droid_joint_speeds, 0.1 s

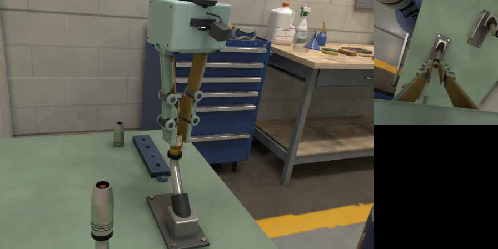R joints -9 23 136 0 21 40, 528 82 186, 0 0 -100, 51 86 0, 20. Torso joints 162. Camera 295 646 461, 33 -86 -39, -91 -39 11

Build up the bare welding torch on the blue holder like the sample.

[0.00, 0.06, 0.02, 0.00, -0.07, 0.00, 0.92, 0.000]
